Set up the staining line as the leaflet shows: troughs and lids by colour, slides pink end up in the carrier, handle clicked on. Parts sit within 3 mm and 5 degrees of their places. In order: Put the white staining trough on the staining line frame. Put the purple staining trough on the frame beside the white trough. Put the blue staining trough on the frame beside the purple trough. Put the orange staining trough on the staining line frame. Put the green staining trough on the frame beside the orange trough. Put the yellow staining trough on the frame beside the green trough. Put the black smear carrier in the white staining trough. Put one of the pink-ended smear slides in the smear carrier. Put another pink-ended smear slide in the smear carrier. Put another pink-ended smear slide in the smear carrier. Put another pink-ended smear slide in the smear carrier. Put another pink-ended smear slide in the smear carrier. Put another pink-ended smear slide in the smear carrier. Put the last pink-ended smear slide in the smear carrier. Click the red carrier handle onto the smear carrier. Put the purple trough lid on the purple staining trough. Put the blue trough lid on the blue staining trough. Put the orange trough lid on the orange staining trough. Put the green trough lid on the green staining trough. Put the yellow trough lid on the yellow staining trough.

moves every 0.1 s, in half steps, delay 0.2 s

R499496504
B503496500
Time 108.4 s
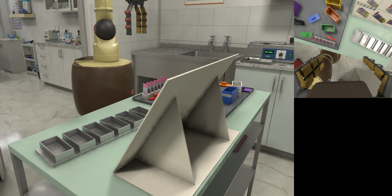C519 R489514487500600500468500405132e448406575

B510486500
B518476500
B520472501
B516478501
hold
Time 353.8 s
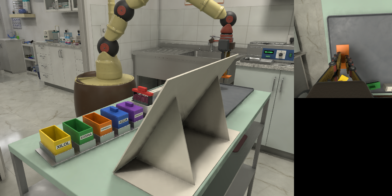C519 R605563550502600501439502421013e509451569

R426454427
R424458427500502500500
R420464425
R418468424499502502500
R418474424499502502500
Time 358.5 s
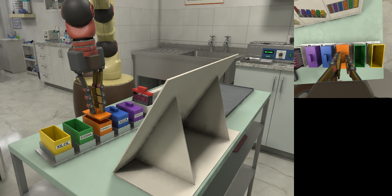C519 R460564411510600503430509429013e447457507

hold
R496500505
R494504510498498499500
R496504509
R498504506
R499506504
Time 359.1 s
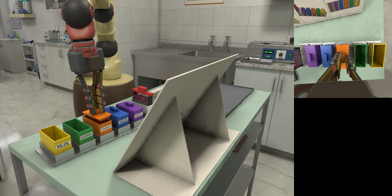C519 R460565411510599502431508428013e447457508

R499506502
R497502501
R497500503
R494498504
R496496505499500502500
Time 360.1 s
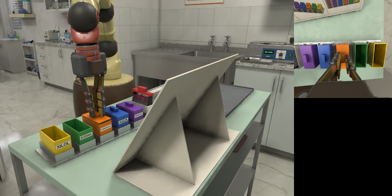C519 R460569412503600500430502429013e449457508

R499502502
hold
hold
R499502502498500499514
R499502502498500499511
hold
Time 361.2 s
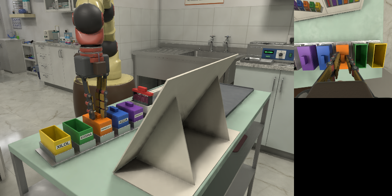C519 R460569412501600499430500429023e450457508

R499486504
R501468509
R509444525500504500500
R523430546500508500506
R535434568500514500500
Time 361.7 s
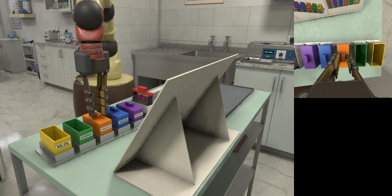C519 R461564414501600499429500429024e450454511

R543446582501518498500
R547460588501522498500
R550468591503524499500
R551476593503524499500
R551482593503524499500
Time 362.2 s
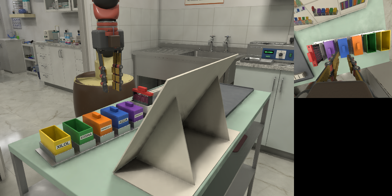C519 R473551434502600498418500443030e453441531

R550488595503524499500
R552492596503524499500
R552496596503524499500
R552498596503524499500
R552498596503524499500
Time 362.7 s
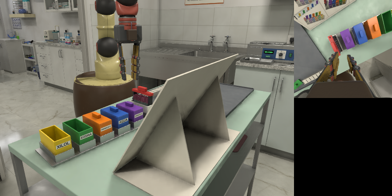C519 R487549460501600498407501462030e454434550

R552496596503524499500
R552496596501524498500
R552498596501524498500
R552498596503524499500
R552496596503524499500
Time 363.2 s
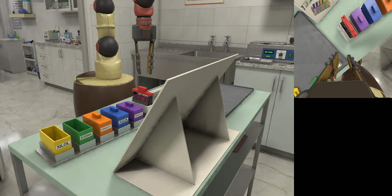C519 R501549485501600498401501484030e452431566

R552498596503524499500
R552500596503524497500
R551502593503524497500
R551506593501524498500
R551512593503522499500
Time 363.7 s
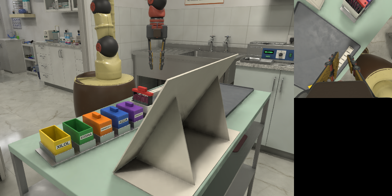C519 R515549510501600498400501506030e449429576

R551516593503522497500
R552522592503524497500
R550528591503524497500
R549534588503524497500
R547542583503524497500
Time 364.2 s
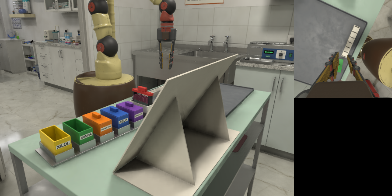C519 R529555535501600498404501528030e450430578

R541552575503520499500
R536558562503516499500
R524556542501510496500
R512550524
R503536510
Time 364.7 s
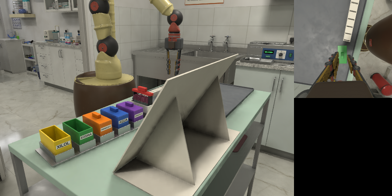C519 R540569553500600498410501543030e462433577

R499522502
R499510497
hold
R498498499
hold
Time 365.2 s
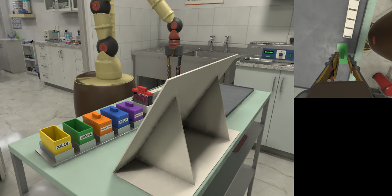C519 R540575555502600499410502543030e466434576

hold
hold
R497498497
R496498494
hold
Re520490493
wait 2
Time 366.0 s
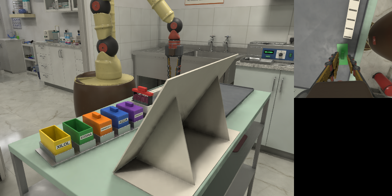C519 R540575554502600499410502543031e466434576

R500506500500502500500
R502516501500504500500
R500526500e532508489
R501530498e532508489
R498524499e525508491
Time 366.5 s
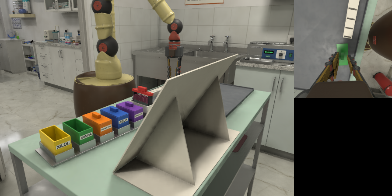C519 R541578554501600499411502545030e470434575

R496512499e515508495
R496502499e508504497
Re506502496
hold
R498498499500502500490
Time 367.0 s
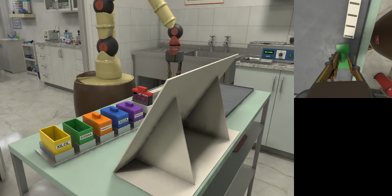C519 R541583554501600499411502545030e473435574

R498498499500500500490
R498498499500500500477
hold
hold
hold
hold
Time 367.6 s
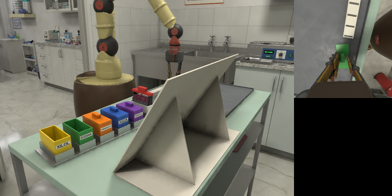C519 R541583554501600499411502545022e473435574

hold
hold
hold
hold
hold
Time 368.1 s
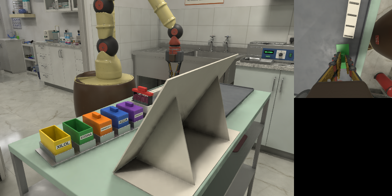C519 R541583554501600499411502545013e473435574

R496482499e481508503
R494464493
R483440478500496500500
R477420461501490498500
R465420441502486501500
R455430428500482500500
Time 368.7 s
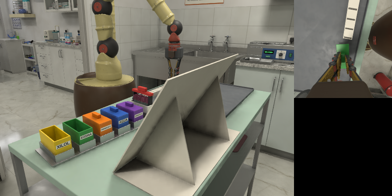C519 R539574551502600499410502543013e462433576

R450442420500480500500
R448448415499478502500
R445456411499476502500
R444462409497476501500
R444466407497478501500
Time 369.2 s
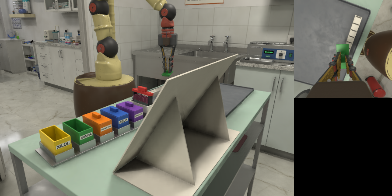C519 R527557531504600501404503526013e450430577

R443470406497478501500
R441478405497478501500
R441482405498478499500
R441484405498476499500
R441486405497476501500
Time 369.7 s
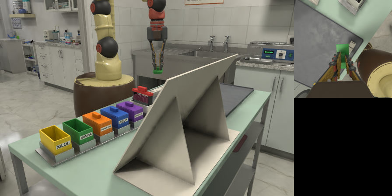C519 R512550506505600501400505506013e449430574

R441490405497478501500
R441494405497478501500
R441496405496478499500
R441498405496478499500
R441498405498478499500
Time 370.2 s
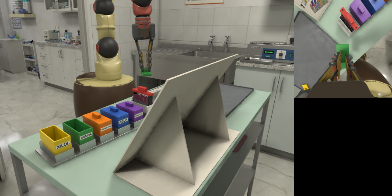C519 R496547481506600502401506485013e452432562

R441500405497476501500
R441500405496476500500
R441498405496478499500
R440498407496478499500
R442498408498478499500
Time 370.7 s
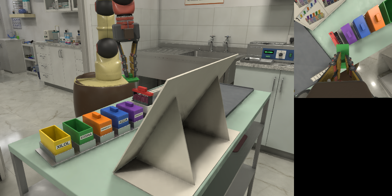C519 R481547455507600502407508464013e451436544

R443498406498478499500
R443500406496478499500
R443504406496478499500
R442504408496478499500
R442514408496478499500
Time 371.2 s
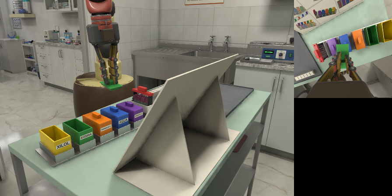C519 R465548429509600503416509446013e448445524

R443522411496478499500
R447534417496482499500
R453544428496486499500
R467550453
R481548473497496501500
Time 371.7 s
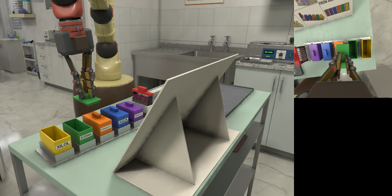C519 R451554405510599504428510431013e442461503

R493536491
R499522502
R500508504
hold
hold
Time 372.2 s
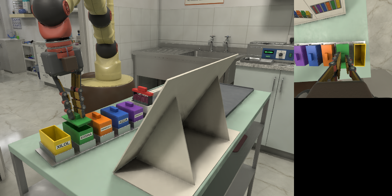C519 R447564399510599503430509429013e442466498

hold
hold
R500496504
R500496506
R500496506
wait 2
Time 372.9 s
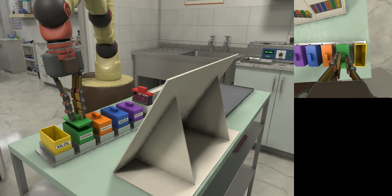C519 R447565399510599503430509429013e442466499

R497502503496500499500
R496506505494502498500
R498506506
R498506506498500499500
R497504503
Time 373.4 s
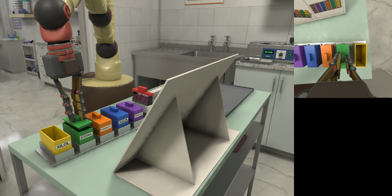C519 R447566400511599501430508429013e441465500

R495500502
R495498502
R496498505499500502500
R499500504497500507500
R502502505495500513500
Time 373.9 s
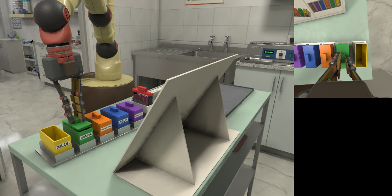C519 R446568400510599500430508429013e441465500

R505506504496500511500
R503506503497500507500
R499504502
hold
hold
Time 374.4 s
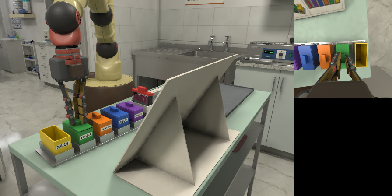C519 R447569400502600498429500429013e444464501

R499500502498500499514
R499500502498500499511
hold
R499500504
hold
hold
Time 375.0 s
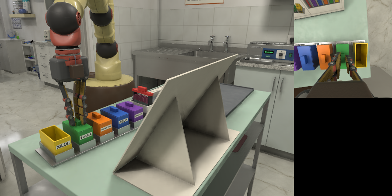C519 R447569400502600498429500429022e444464501

hold
hold
R499486504
R502468507
R514444525
